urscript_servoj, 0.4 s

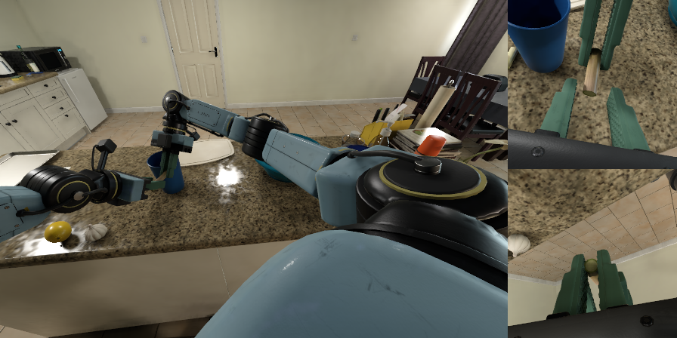R joints 70 31 -53 50 -81 102 -93, 546 -228 176, -23 59 -78, -93 -36 0, 12. L joints 91 4 -107 75 -86 23 2, 525 -180 184, 27 -72 -64, -94 -35 -1, 32. Torso joints 418. Camera 75 -67 540, 49 -60 -64, -78 -63 0
servoj([1.2176, 0.5365, -0.9244, 0.8706, -1.4133, 1.7825, -1.6191]) # right
rq_move(228) # right
servoj([1.5966, 0.0623, -1.8703, 1.3074, -1.5004, 0.4082, 0.0348]) # left
rq_move(181) # left
set_torso([0.418])

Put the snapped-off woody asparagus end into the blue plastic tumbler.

servoj([1.3930, 0.4374, -1.0622, 0.7331, -1.6069, 1.8200, -1.7838]) # right
rq_move(255) # right
servoj([1.7292, 0.2790, -1.9173, 1.7351, -1.8347, 0.4068, 0.4681]) # left
